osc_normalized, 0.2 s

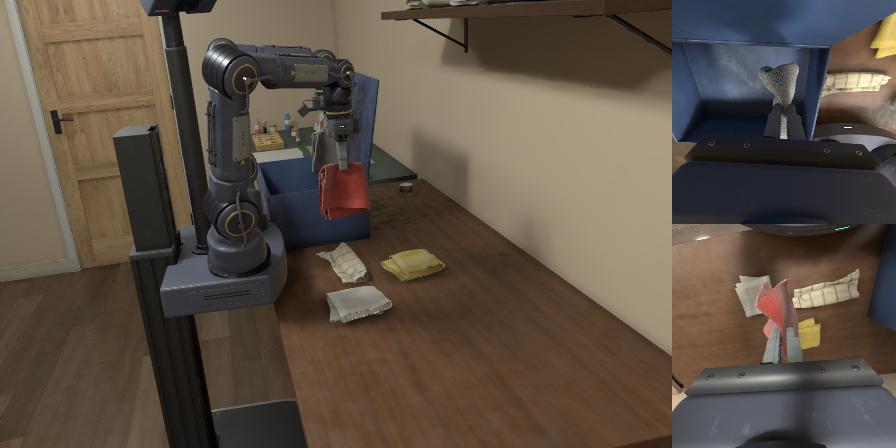R 346 -105 350, 0 0 -100, -1 100 0, 8. L 372 360 349, 0 0 -100, 1 -100 0, 8. Base. Camera 151 -1559 711, 11 94 -33, 99 -14 -8

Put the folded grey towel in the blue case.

[0.000, 0.000, 0.000, 0.000, 0.000, 0.000, 0.91, -0.017, 0.173, -0.002, -0.001, 0.000, 0.007, 0.91, 0.000, 0.000, 0.000]
